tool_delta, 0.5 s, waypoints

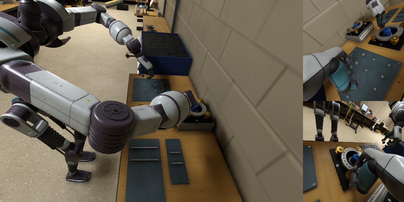R 123 702 622, 0 100 -3, -69 2 72, 0, tips 25 43 133, 27 70 135, 9 54 84. L 7 650 1001, 0 100 0, -93 0 38, 9, tips 24 -37 133, 27 -79 135, 8 -54 93. Base. Camera 1554, 6 66 75, 100 -8 0

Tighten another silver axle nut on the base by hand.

R500495502497500603501t501508496i501493497m500502495 L499500500500500500499t500501500i500500500m500500500 B500500500
